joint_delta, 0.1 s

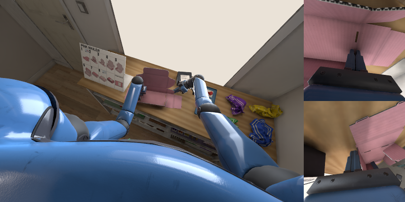R joints -4 41 34 37 -78 -88, 635 -49 36, -3 59 -81, -99 9 10, 0. L joints 0 12 85 -1 -86 1, 553 220 17, 19 1 -98, -3 100 1, 7. Torso joints 757. Camera 91 15 824, 45 11 -88, 24 -97 0

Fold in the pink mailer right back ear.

R497472553492491538500 L500500489503509500499
